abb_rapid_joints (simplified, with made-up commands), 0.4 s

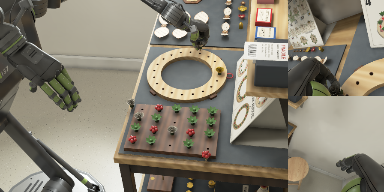R joints 106 45 -51 102 -101 116 -131, 446 -228 499, 0 0 -100, 100 0 0, 96, tips 15 -12 123, 21 106 124, 4 106 125, -13 107 122, -28 104 102. L joints 70 72 -93 81 43 -59 89, 492 580 64, 3 4 -100, -52 -85 -5, 5, tips 15 -32 124, 16 -60 125, 7 -44 67, -10 -42 59, -22 -41 54. Torso joints 449. Base. Camera 1036 -837 1217, -37 63 -68, 90 43 -9
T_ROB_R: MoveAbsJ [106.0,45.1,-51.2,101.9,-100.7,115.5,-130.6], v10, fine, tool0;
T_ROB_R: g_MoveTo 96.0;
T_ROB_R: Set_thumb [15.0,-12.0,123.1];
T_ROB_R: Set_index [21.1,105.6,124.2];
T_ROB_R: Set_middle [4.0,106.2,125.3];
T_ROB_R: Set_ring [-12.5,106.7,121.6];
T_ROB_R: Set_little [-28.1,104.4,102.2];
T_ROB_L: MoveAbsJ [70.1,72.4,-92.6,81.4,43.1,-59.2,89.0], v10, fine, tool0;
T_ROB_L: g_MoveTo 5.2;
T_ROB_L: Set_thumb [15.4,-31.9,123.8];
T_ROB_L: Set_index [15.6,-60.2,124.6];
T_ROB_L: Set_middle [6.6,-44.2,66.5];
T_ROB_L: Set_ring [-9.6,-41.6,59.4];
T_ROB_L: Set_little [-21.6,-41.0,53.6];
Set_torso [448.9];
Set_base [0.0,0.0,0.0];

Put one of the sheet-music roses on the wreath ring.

T_ROB_R: MoveAbsJ [105.9,45.1,-51.2,101.9,-100.7,115.5,-130.6], v10, fine, tool0;
T_ROB_L: MoveAbsJ [68.9,71.9,-92.8,80.6,42.6,-58.1,89.9], v30, fine, tool0;
T_ROB_L: g_MoveTo 0.0;
T_ROB_L: Set_thumb [16.4,-37.9,122.8];
T_ROB_L: Set_index [16.6,-56.2,123.6];
T_ROB_L: Set_middle [6.6,-44.2,65.5];
T_ROB_L: Set_ring [-9.8,-42.6,57.2];
T_ROB_L: Set_little [-21.6,-41.0,52.6];
Set_base [0.1,0.3,0.0];
